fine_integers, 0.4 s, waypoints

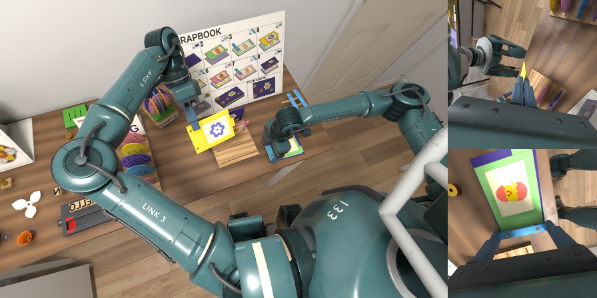R 373 26 887, 0 0 -100, -100 -8 0, 93. L 402 284 1084, -58 -20 -79, 74 26 -61, 0. Base. Camera 125 271 1596, 35 -10 -93, -17 -98 4
37270,2604,88676,-23106,21268,56,9327,40152,28447,108363,-15390,-21679,7412,29,0,0,0

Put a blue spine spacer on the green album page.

37466,2612,88207,-22902,21488,63,7979,40156,28451,108364,-15392,-21677,7421,30,-5,1,0
